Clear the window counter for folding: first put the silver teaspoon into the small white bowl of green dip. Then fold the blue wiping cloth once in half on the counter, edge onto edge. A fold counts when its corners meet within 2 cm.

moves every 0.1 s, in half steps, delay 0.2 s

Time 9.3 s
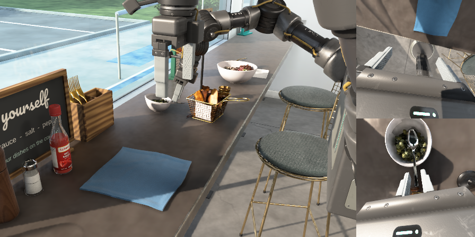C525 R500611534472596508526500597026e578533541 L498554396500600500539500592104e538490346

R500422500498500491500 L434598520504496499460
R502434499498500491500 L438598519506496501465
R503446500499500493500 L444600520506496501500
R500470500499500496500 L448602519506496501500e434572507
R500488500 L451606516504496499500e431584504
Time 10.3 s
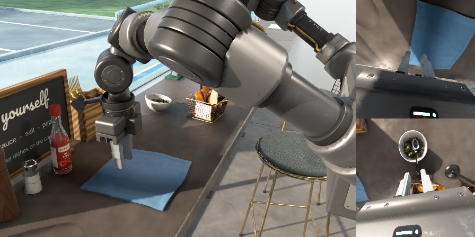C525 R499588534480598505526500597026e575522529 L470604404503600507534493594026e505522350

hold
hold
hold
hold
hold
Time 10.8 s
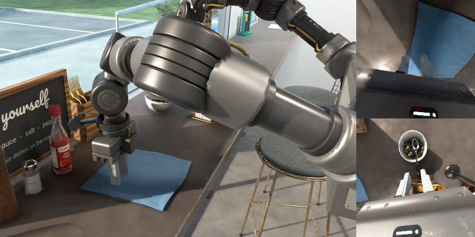C525 R499588534480598505526500597026e575522530 L468613405503600508533491594026e501529349

hold
hold
hold
L503522500
L502544499
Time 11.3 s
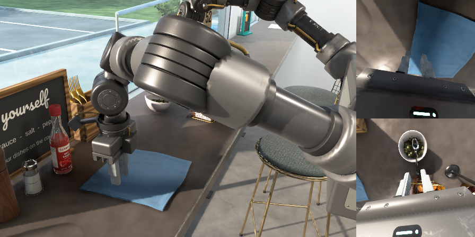C525 R499588534480598505526500597026e575522530 L468613405503600508533491594026e501529349

L502554499
L500548497500498500500
L502538499e488532494
L502528499e489530493
L501514502
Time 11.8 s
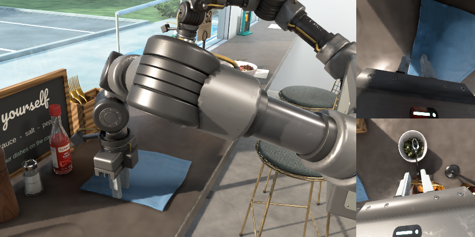C525 R499588534480598505526500597026e575522530 L469623405503600508533492594026e499535349

hold
hold
hold
hold
hold
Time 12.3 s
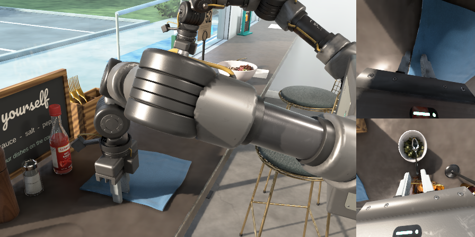C525 R500588534480598505526500597026e575522530 L469625405503600508533491594026e497539348

hold
hold
L500502500500500500474
hold
hold
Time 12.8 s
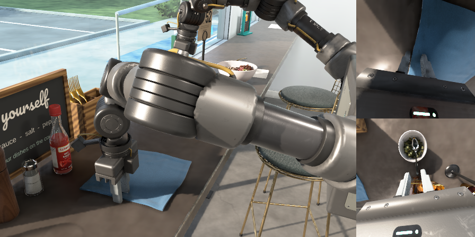C525 R500588534480598505526500597026e575522530 L469625405503600508533491594026e497539348

hold
L500504497
hold
hold
hold
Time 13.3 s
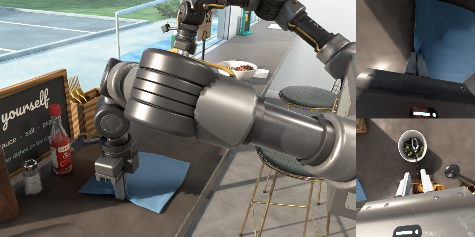C525 R500588534480598505526500597026e575522530 L469625405503600509533491594004e497539348

L502492506
L506480513497500500500
L510470528496500501500
L514470540
L519474552497500503500
L522478562496500501500
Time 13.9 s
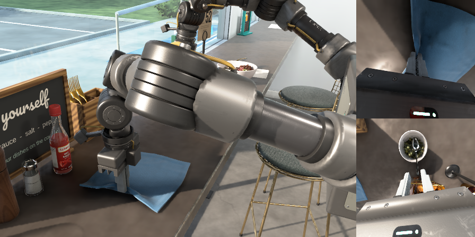C525 R499588533480598505526500597026e575522529 L470621408503600507533493594003e498537350

L525482569
L528488575496500501500
L527494578e511492574
L527500578497500503500e513494577
L526504574e512500572
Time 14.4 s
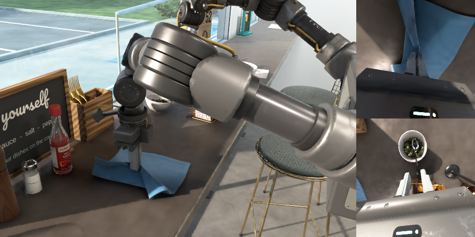C525 R499588534480598505526500597026e575522529 L476617425502600504533496594003e499534365

L524510565497500503500
L520516556
R499500498 L517520546497500500500
L511520532497500500500
L508520519497500503500
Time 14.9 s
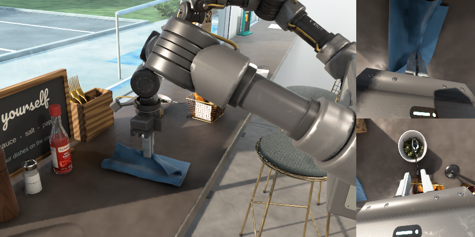C525 R499588534480598505526500597026e575522530 L482619442500600502533498594003e502534383

L505514509
hold
L500500500
hold
hold
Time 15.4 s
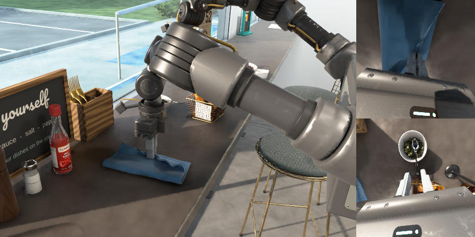C525 R499588534480598505526500597026e575522529 L483622446500600500533500594003e503537389

hold
hold
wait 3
L500500500499500498526
hold
hold
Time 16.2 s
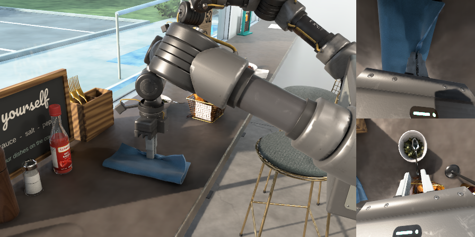C525 R499588534480598505526500597026e575522529 L483622446500600500533500594003e503537389

hold
hold
hold
hold
hold
L500492500
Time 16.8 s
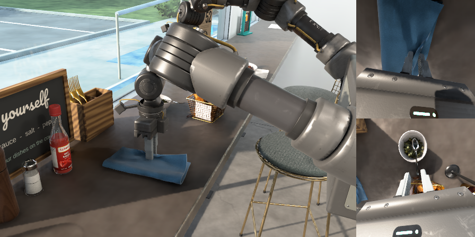C525 R499588534480598505526500597026e575522529 L483622446500600500533500594022e503537389

L501468502
L503440503
L503418503e527448504
L503408503e536438507
L501406502e543430509
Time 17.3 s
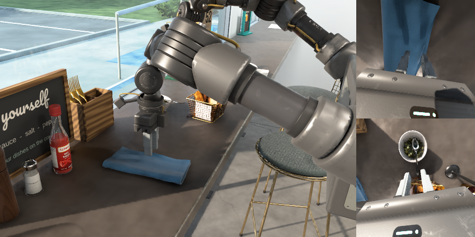C525 R499588534480598505526500597026e575522529 L483617446500600500533500594029e504534390

L501408502e544436510
L500420500
L500440500
L500468500
hold
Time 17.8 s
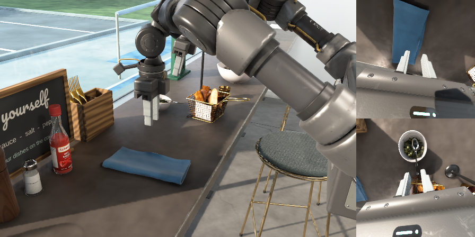C525 R499588534480598505526500597026e575522529 L484594447500600500533500594029e514519392

hold
hold
hold
hold
hold
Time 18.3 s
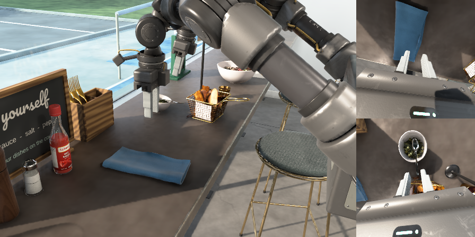C525 R499588534480598505526500597026e575522529 L483590447500600500533500594029e516517393

hold
hold
hold
hold
hold
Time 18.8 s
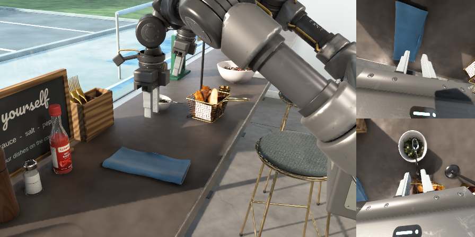C525 R499588534480598505526500597026e575522529 L483590447500600500533500594029e516517393

hold
hold
hold
hold
hold
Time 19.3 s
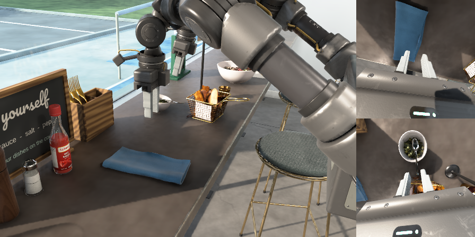C525 R499588534480598505526500597026e575522529 L483590447500600500533500594029e516517393

done
